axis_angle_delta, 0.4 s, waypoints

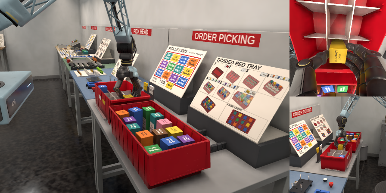R 611 381 134, 3 0 -100, 99 17 3, 47, tips 0 -35 176, 30 33 178, 0 35 178, -30 34 178. Base. Camera 380 -726 508, 27 91 -31, 96 -28 2

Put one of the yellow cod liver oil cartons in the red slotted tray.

position: -0.2 0.1 -0.4; rotation: 0.36 -0.67 -0.65 0.1; gripper: 3.1; thumb: 0.0 1.2 -0.3; index: 0.0 -0.5 -0.1; middle: 0.0 -0.7 -0.2; ring: 0.0 -0.6 -0.2
base: 0.0 0.0 0.0
